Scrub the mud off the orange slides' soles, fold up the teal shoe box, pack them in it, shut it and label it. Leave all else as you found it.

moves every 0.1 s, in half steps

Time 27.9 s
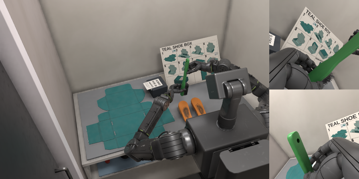C541 R557721538409534475473501596015t512521605i516551605m502547604r490540600l477545592e660740488 L552749532596513525526491404023t512474604i517439605m503438604r490439602l477441592e479764437

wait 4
Ri500476488m502488493 L498498498
hold
L498500498
Rt500536485m499490495
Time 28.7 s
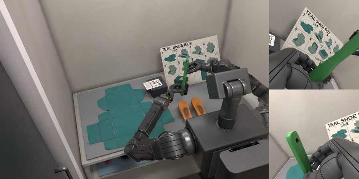C541 R557721538409534475474501596016t513521605i518551605m505547604r490540600l477545592e660740488 L552749532596513525526491404023t512474604i517439605m503438604r490439602l477441592e479764437

hold
hold
Rt502536485m501488494
Rt501519495i500487495m501494497
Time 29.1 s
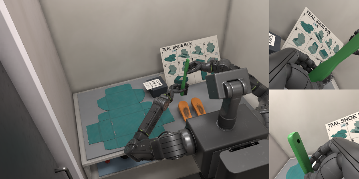C541 R557721538409534475474501596016t511521605i517551605m502547604r490540600l477545592e660740488 L552749532596513525526491404023t512474604i517439605m503438604r490439602l477441592e479764437

Rt501500500i501500500m501500500
Rt500499500i500501500m501501500r500501500l500501500
Rt499499500i500501500m500502500r500502500l500502500
Rt499498500i499501500m500503500r500503500l500503500
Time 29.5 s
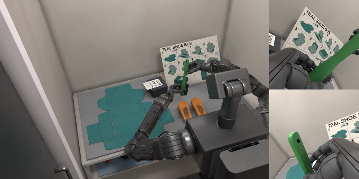C541 R557721538409534475474501596020t512519605i517554606m502548604r490541600l477546592e660740488 L552749532596513525526491404023t512474604i517439605m503438604r490439602l477441592e479764437

Ri500502500m500503500r500504500l500504500
Rt501495499i500508499m501510500r500513501l500509500
Rt501492500i500514499m501515501r499522502l499516501
Rt501489500i500517499m501514501r499525501l499519501
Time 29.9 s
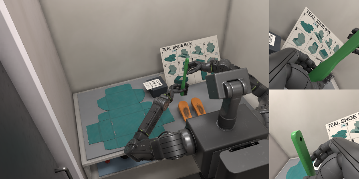C541 R557721538409534475474501596034t512514604i517562605m503558605r490554602l476557592e660740488 L552749532596513525526491404023t513474604i517439605m503438604r490440602l477442592e479764437

Rt501486500i500516500m500519501r500518501l499519500
Rt500486500i500514500m500518500r500517500l500516497
Ri500508500m500514500r500513500l502510497
Rl502507497
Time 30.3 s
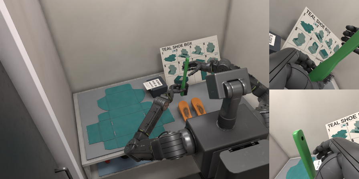C541 R557721538409534475474501596070t512498605i517581605m503579606r489579603l476578590e660740488 L552749532596513525526491404023t513474604i517439605m503439604r490440602l477442592e479764437

Rl501504498
hold
hold
R504496499
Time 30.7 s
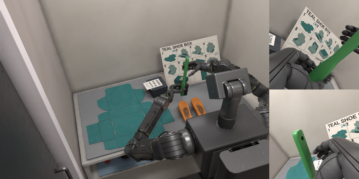C541 R557721538409534475474501596073t512496605i517581605m503582606r489582602l477582588e660740488 L552749532596513525526491404023t513474604i517439605m503439604r490440602l477442592e479764437

R512494500
R522490504
R533486508
R541482511 Lt502469485m501507498
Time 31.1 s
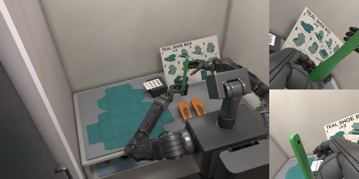C541 R561720539409534475474501596073t512496605i517582605m503582606r489582602l477582588e662739488 L552749532596513525526491404023t513474604i517439605m503439604r490440602l477442592e479764437

R543484512
R537488511
R529494507502498498500 L499498496502500502500
R521500506504496499500 L495498493503502505500
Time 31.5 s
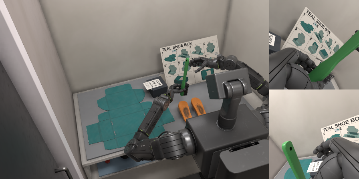C541 R567718541410534475473500596073t512496605i517582605m503582606r489582602l477582588e665737486 L552749532596513525526491404023t513474604i517439605m504439604r490440602l477442592e479764436

R520506503507492497500 L494496491507506507500
R518510503511490496500 L490496488508508512500
R515512505513486494500 L488496486509512516500
R513516504517484493500 L487498481513514519500
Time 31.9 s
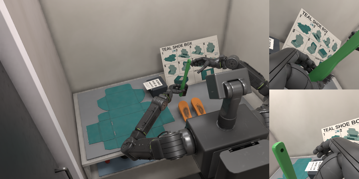C541 R570720542412538471467495594073t512496605i517582605m503582606r489582602l477582588e666738485 L551749530596519520521497402023t513474604i517439605m504439604r490440602l477442592e475761437

R513518506520480491500 L485498479514516523500
R513522506522478490500 L484498477516518525500
R511522506522476490500 L482496475517518527500
R509524506524474490500 L480498474519520530500
